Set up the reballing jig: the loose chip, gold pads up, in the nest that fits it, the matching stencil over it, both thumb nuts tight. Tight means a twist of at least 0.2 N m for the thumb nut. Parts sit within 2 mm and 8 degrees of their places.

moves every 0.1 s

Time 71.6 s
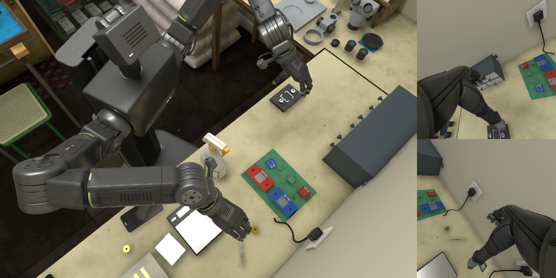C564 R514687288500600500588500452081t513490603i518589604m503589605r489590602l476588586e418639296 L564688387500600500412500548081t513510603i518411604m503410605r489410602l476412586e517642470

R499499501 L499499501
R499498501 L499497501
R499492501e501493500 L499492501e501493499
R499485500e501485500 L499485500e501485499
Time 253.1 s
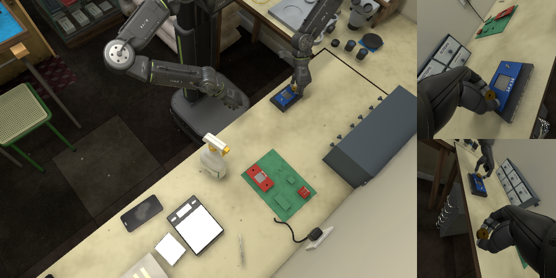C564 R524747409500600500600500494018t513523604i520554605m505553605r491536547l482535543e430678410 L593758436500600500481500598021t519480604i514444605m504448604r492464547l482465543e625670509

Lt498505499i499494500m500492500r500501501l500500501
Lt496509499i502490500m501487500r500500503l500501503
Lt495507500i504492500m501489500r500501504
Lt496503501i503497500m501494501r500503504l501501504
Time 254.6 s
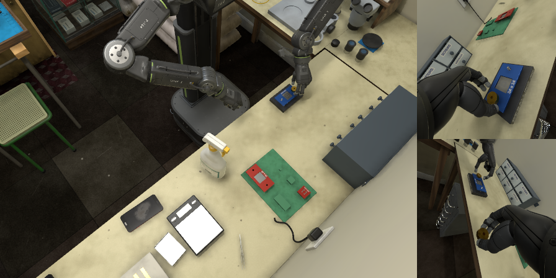C564 R524747409500600500600500494018t513523604i520554605m505553605r491536547l482535543e430678410 L593756436500600500481500598038t513486605i520435605m505436605r492466555l482467550e625668509

R505498503500497500500 L502485504494502499500
R510498504500494500500 L504487505489504499500
R516497506500490500500 L509490507485505498500
R520497507500488500500 L513492508484506498500
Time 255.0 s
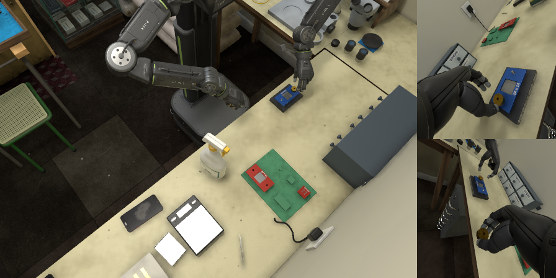C564 R526747410500600500600500500018t513523604i520554605m505553605r491536547l482535543e433680409 L594751437501599490485510598038t513486605i520435605m505436605r492466555l482467550e628669516

R522497508500487500500 L516494509483506498500
R523498508500486500500 L518495510482506498500
R524499508500484500500 L518497510481506498500
R526499508500483500500t502513496 L517499509480507499500
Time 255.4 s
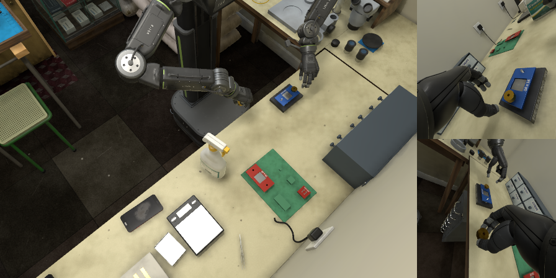C564 R534746412499600500599500517018t513523604i520554605m505553605r491536547l482535543e440685406 L600749439502595469492531595038t513486605i520435605m505436605r492466555l482467550e630677531

R529499508499482499500t502515496i499492498m500496499 L515503508480507500500
R530499509499481499500t503517495i499491498m500495499 L514506507480506500500
R530498509500481499500i499490497m500494498 L513509506481506500500
R529496508500481500500t502516495 L513510506482505500500e472553536
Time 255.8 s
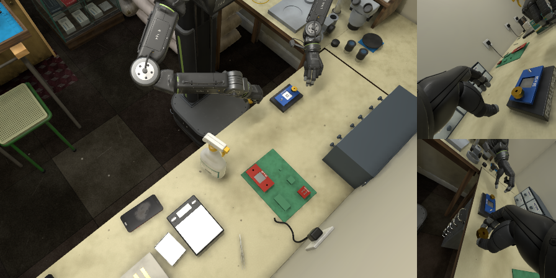C564 R545746415500600500592500539017t514524604i520555605m505553605r491536547l482535543e451691403 L605749440499585448499552585038t513486605i520435605m505436605r492466555l482467550e626691546

R525497508500483500500i498489496 L512510506485504500500e468552531
R522499507500485500500 L511511507489502499500
R519501507500486500500 L510512506492501499500e477531514
R521501506500485499500 L507511504492502500500
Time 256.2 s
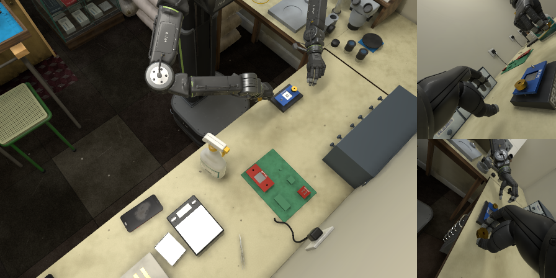C564 R553746417500600500583500556017t514524604i519555605m505553605r491536547l482535543e462694401 L609753441497576436503564576038t513486605i520435605m505436605r492466555l482467550e617706555

R525502507500483499500 L505510502492503500500
R528502508500481499500 L504507502493503500500e511487487
R528502509499480500500 L503504502
R527502509499480500500
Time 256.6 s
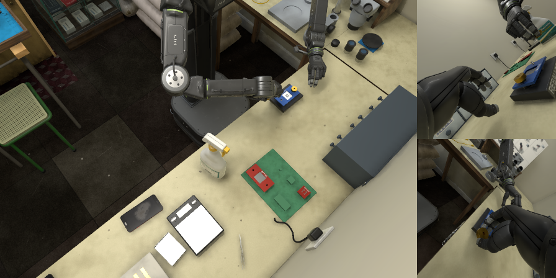C564 R563747420500600500568500573017t514524604i519555605m505553605r491536547l482535543e475696401 L611755441495571430505570571038t513486605i520435605m505436605r492466555l482467550e619703552

R526503510499481500500
R524504509500482500500
R522505508500483499500
R519505506500485499500e534498506
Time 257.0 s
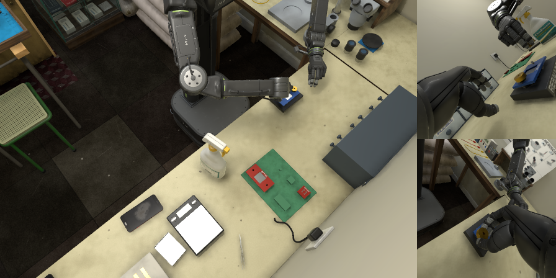C564 R571749423500600500550500587017t514524604i519555605m505553605r491536547l482535543e489698403 L611756441495571430505571571038t513486605i520435605m505436605r492466555l482467550e619703552

R517504506500486499500t500516495e532493504
R514503506499488500500
R512503505499489500500e526491504
R507502503499492500500
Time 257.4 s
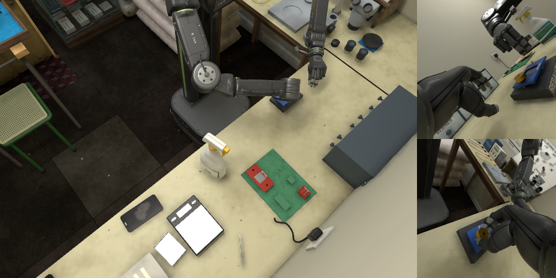C564 R577750425500600500536500593017t513524604i519555605m505553605r491536547l482535543e499696405 L611756441495571430505571571038t513486605i520435605m505436605r492466555l482467550e619703552

Rt501514496i499491498m500495498
Rt501510497i499492498m500496499
R499499500
hold
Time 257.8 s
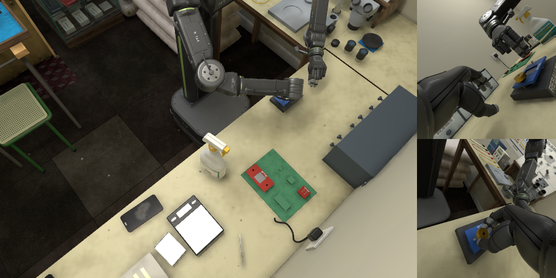C564 R578751425500600500532500595018t513524604i520555605m505553605r491536547l482535543e501695405 L611756441495571430505571571038t513486605i520435605m505436605r492466555l482467550e619703552

Rt501511497m500496498
hold
hold
L498499500
